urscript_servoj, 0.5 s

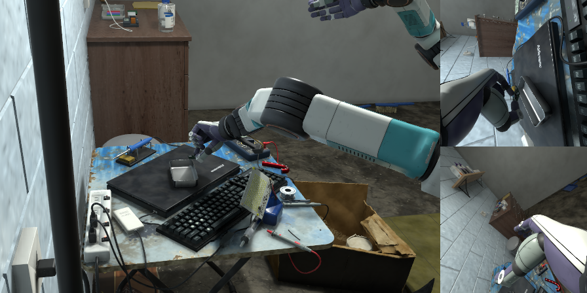R joints 122 51 -56 120 49 -100 146, 637 -192 1052, 82 48 -32, 45 -88 -16, 93, tips 15 -10 122, 21 103 119, 4 105 123, -13 105 119, -28 101 98. L joints 124 14 -127 74 -133 42 -145, 826 69 650, 47 51 -72, -72 69 1, 0, tips 18 -33 104, 18 -62 105, 7 -33 76, -8 -30 69, -17 -31 61. Torso joints 85. Camera 104 1036 1256, 50 -75 -43, -83 -56 3
servoj([2.1367, 0.8891, -0.9835, 2.0915, 0.8621, -1.7382, 2.5530]) # right
rq_move(0) # right
set_thumb([0.015, -0.010, 0.122]) # right
set_index([0.021, 0.103, 0.119]) # right
set_middle([0.004, 0.105, 0.123]) # right
set_ring([-0.013, 0.105, 0.119]) # right
set_little([-0.028, 0.101, 0.098]) # right
servoj([2.1712, 0.2420, -2.2180, 1.2976, -2.3139, 0.7411, -2.5232]) # left
rq_move(255) # left
set_thumb([0.018, -0.033, 0.104]) # left
set_index([0.018, -0.062, 0.105]) # left
set_middle([0.007, -0.033, 0.076]) # left
set_ring([-0.008, -0.030, 0.069]) # left
set_little([-0.017, -0.031, 0.061]) # left
set_torso([0.085])

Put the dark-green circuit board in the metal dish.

servoj([2.1264, 0.2201, -2.2243, 1.1870, -2.2955, 0.6748, -2.5717]) # left
set_thumb([0.018, -0.034, 0.103]) # left
set_index([0.019, -0.058, 0.103]) # left
set_ring([-0.009, -0.030, 0.068]) # left
set_little([-0.017, -0.031, 0.063]) # left
